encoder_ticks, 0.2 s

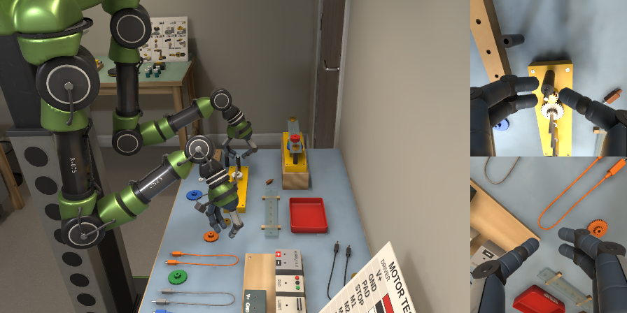R joints -24 -15 134 -36 -97 -128, 373 -163 116, 0 -1 -100, -77 64 -1, 24, tips 0 -21 146, 12 20 146, -12 20 146. L joints 17 -18 130 15 -80 155, 375 285 73, -9 1 -100, 98 -18 -9, 22, tips 0 20 130, 12 -19 131, -12 -19 131. Torso joints 596. Base. Camera 499 -1005 851, -9 85 -51, 100 7 -5
1777,1882,3569,1639,945,592,24,0,-21,146,12,20,146,-12,20,146,2239,1847,3522,2224,1135,3809,22,0,20,130,12,-19,131,-12,-19,131,596,0,0,2048

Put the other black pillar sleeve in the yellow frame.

1777,1882,3569,1639,945,592,24,0,-21,145,12,21,146,-12,20,146,2278,1852,3585,2249,1070,3788,22,0,20,130,12,-19,131,-12,-20,131,596,0,0,2048
